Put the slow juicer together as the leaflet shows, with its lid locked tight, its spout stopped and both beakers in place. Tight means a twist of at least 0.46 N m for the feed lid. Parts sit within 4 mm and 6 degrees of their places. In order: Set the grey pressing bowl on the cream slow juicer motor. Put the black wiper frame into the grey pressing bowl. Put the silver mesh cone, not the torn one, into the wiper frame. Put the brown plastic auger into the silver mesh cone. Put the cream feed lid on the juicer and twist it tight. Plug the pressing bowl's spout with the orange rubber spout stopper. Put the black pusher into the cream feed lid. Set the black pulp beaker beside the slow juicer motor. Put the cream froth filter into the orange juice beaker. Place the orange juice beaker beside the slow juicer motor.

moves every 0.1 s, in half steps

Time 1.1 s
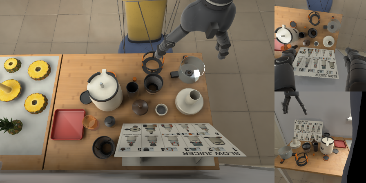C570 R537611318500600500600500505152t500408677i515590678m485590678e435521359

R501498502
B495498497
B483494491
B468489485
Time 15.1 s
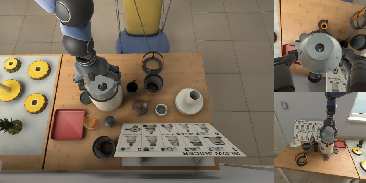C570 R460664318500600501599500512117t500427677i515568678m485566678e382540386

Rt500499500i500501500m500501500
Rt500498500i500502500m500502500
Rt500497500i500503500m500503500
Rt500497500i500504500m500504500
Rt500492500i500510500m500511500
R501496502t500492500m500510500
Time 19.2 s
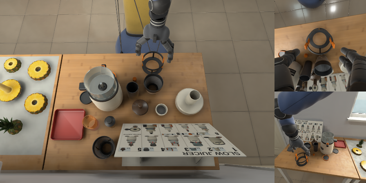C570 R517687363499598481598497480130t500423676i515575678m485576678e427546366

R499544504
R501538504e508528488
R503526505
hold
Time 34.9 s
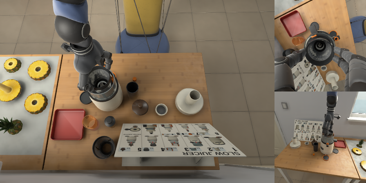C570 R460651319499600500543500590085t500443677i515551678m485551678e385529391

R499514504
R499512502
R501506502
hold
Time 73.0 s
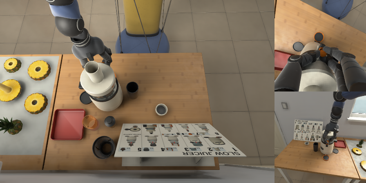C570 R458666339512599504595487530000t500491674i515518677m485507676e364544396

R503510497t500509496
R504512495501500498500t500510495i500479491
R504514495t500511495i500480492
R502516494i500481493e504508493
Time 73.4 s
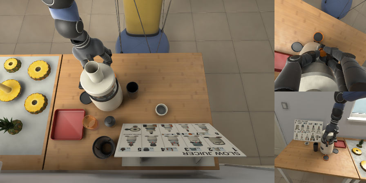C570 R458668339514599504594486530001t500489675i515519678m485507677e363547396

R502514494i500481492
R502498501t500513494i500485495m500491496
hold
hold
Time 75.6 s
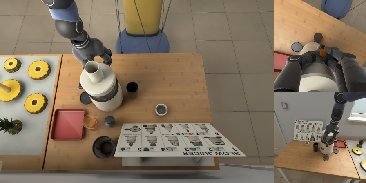C570 R458668339514599504594485530001t500490675i515521678m485506676e363546396

R501498502
R501500502
R503502503
R503504503
R501504502
hold
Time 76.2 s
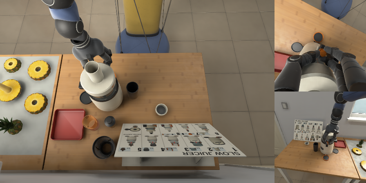C570 R458668339514599504594486530001t500490675i515520678m485506676e362546396

R505502504
R506500502m500494498
hold
R504498501
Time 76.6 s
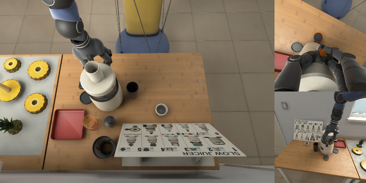C570 R458668339514599504594486530001t500490675i515520678m485506676e363546396

hold
R504500501
R501502502
hold
R501504502
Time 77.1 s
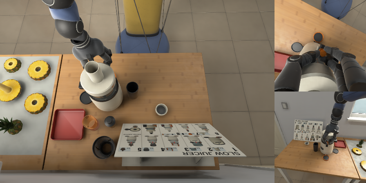C570 R458668339514599504594486530001t500490675i515520679m485506676e362546396

R504502501
R502500499
R501500496
R501498498
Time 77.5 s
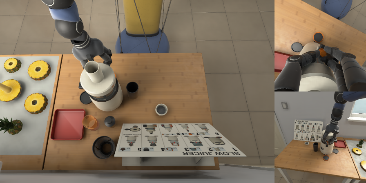C570 R458668339514599504594486530001t500490675i515520679m485506676e363546396

R502496501i500482493m500495498
R503498505i500486495m500493496
R503502503
hold
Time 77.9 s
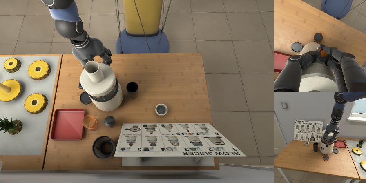C570 R458668339514599504594486530000t500492674i515517678m485505675e362547396

R501504502
hold
hold
hold
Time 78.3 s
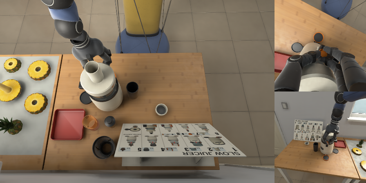C570 R458668339514599504594485530000t500492674i515519679m485504675e362547396

hold
hold
R502500501
Rt500512495m500495499
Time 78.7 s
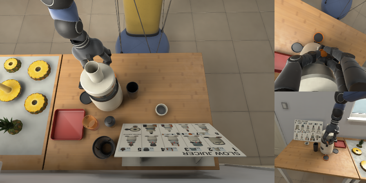C570 R458668339514599504594485530000t500492674i515520679m485503674e362547396

R501502502
hold
R503502503
R503504503i500487495m500495498
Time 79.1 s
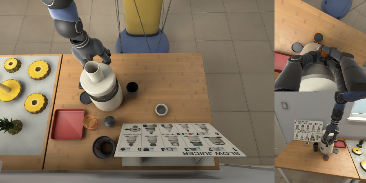C570 R458668339514599504594486530000t500493674i515516678m485502674e362547397

R501506502
R503506503498502499500
R506504502
R503502503
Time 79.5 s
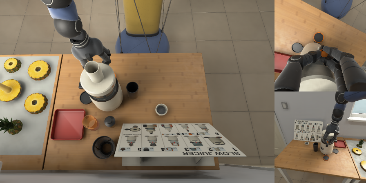C570 R457669339514599503594485530000t500493674i515517679m485501674e361547397

R503502503
R503502503
R503502503
R501502502
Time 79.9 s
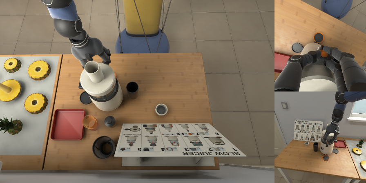C570 R457669340514599503594485530000t500493674i515518679m485500673e361547397

hold
hold
R503502503
R505500504
R503498503
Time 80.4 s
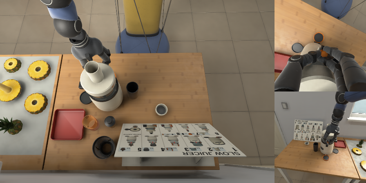C570 R457669340514599503594485529000t500493674i515519679m485500673e361547397

R503500503
R503502503
Rt500512495i500483493
R501504502
hold
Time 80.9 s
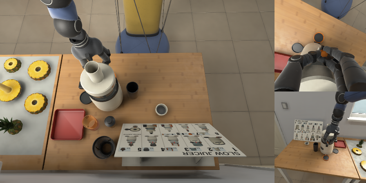C570 R457669340514599503594485529000t500493674i515519679m485500673e360548397

R503506503t500512494
R503506505500502500500
R503504505501502498500
R503504505501502498500
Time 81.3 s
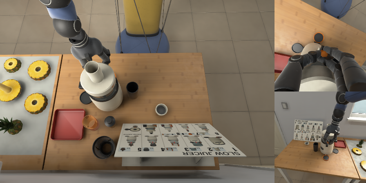C570 R457669340515599503595485529000t500493674i515519680m485500673e359548398

hold
R503502503
R503498503
hold
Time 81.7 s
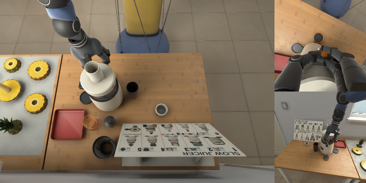C570 R457669340516599503595484528000t500493674i515519680m485500673e359549398

Ri500482493
R505496505
R503498505
R503500505
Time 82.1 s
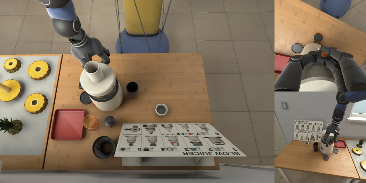C570 R457669340516599503595484528000t500494674i515514678m485500673e359549398

R503502505t500511495
R503504503
R501504504m500497500
hold
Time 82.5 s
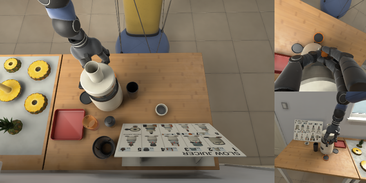C570 R457669340516599503595484528000t500493674i515515679m485500673e359549398

hold
hold
R503504503t500513494
R501506502502502501500i500484493m500497499
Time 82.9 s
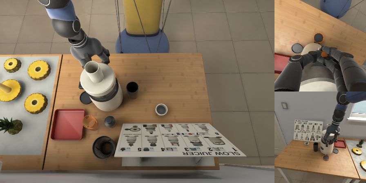C570 R456669340516599503595484528000t500493675i515516679m485499673e359549398

hold
R501506502500504500500
R501506502500504500500
R501504502
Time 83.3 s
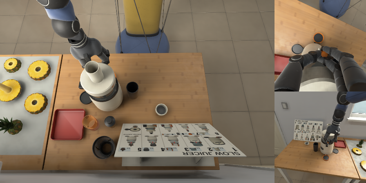C570 R456669340516599503595483526000t500493675i515517679m485499673e358550398

R503504503500502500500
hold
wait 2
R503502503
R502500501
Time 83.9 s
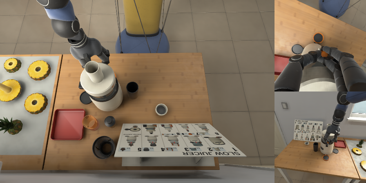C570 R456669340517599503595483525000t500493675i515517679m485499673e358550399

hold
R503500503
R503496505
R501498504
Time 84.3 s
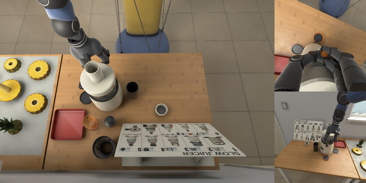C570 R456669340516599503595483525000t500493675i515517680m485498673e358550399

R501500502
R503502503
R503504503
R501504502
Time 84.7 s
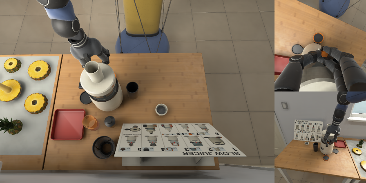C570 R456669340517599503595483525000t500493675i515517680m485498673e358550399

R501504504
R503500503
R505500504
hold
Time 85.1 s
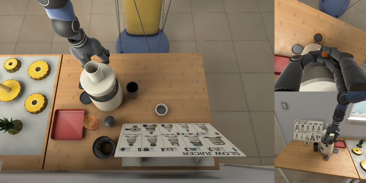C570 R456669340517599503595483525000t500493675i515517679m485498673e358550399

R504498501
R503498503
R503500503
R503502503
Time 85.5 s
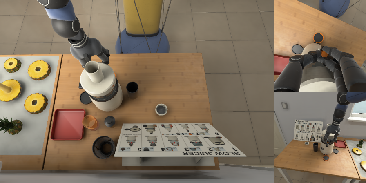C570 R456669340516599503595483525000t500493675i515517679m485498673e358550399

R501504502
hold
R503504503
R504500501
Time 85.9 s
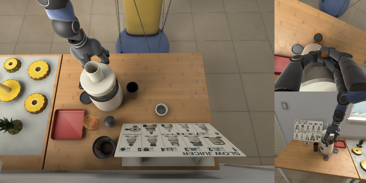C570 R456670340517599503595483525000t500494674i515511677m485498673e358550398

R501498502t500512494
R501500504
R501502504t500512494i500488495
R501504502t500511494i500488495
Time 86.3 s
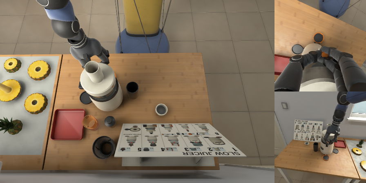C570 R456670340516599503595483525000t500494675i515513678m485499673e358550399

Rt500512494i500487495
hold
R501502502
Ri500486494m500497500
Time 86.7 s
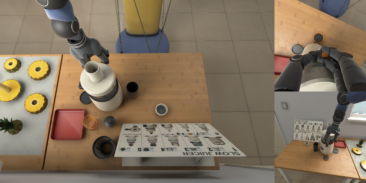C570 R456669340517599503595483525000t500494675i515514679m485498673e358550399

R501502502
hold
R501504502t500513493
Ri500484493m500497499
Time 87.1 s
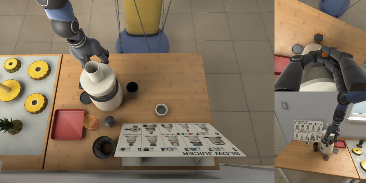C570 R456669340517599503595483525000t500494675i515515679m485497673e357550399

R501502502
R501500502
hold
R503502503
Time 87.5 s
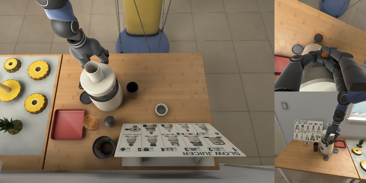C570 R456670340517599503595483525000t500494675i515516679m485497673e357550399

hold
R501504502
hold
R503502505
R503500503
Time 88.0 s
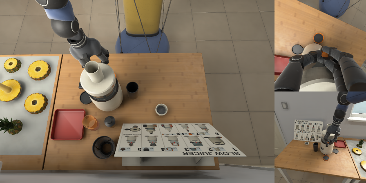C570 R456670340517599503595483525000t500494675i515516679m485497673e357551399

R503502503
hold
R501504502m500498500
hold
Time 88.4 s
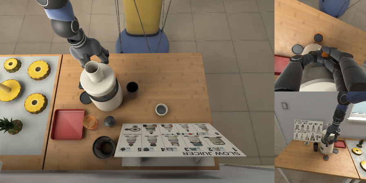C570 R456670340517599503595483525000t500494675i515516679m485497673e357551399

R503504503
R505502505
R503502505
hold
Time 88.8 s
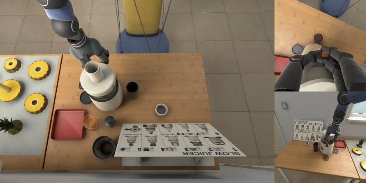C570 R456669340517599503595483525000t500493675i515516679m485496673e357551399

R501504502
hold
hold
R503500505
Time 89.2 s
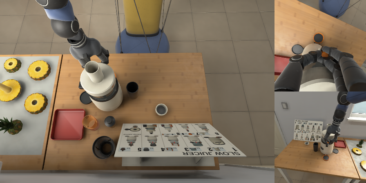C570 R456670340517599503595483525000t500493675i515516679m485496673e357551399

R505498504
R506500502
R504502501
hold
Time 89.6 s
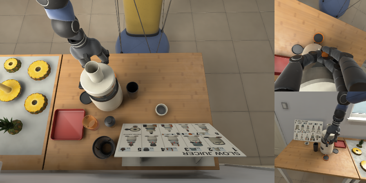C570 R456670340517599503595483525000t500493675i515516679m485496673e357551398

R503504503
hold
R506502502
hold
R504502501
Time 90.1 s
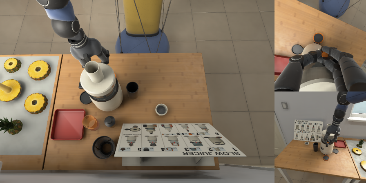C570 R456670340517599503595483525000t500493675i515516679m485496673e358551398

R501502502
hold
hold
hold
R506500500
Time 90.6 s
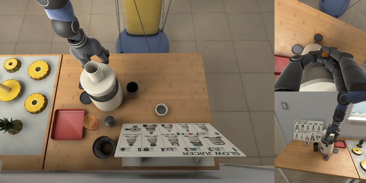C570 R456670340517599503595483525000t500493675i515516679m485496673e357551398

R508498500
hold
hold
R506500500
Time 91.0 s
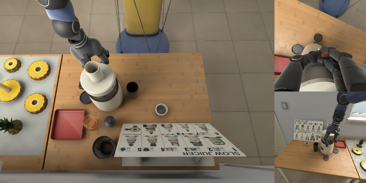C570 R456670340516599503595483525000t500494674i515511677m485496673e358551398

R506502502i500488495
Rt500513494
R506502502
R506504502
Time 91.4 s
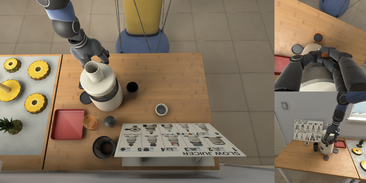C570 R457670340516599503595483525000t500494675i515512678m485495673e358551398

hold
hold
hold
hold
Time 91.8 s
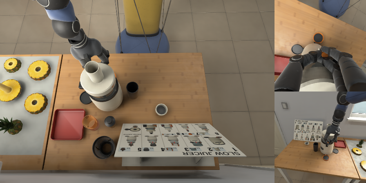C570 R457670340516599503595483525000t500494675i515512678m485495673e358551398

hold
hold
Ri500486494
R506506500
hold
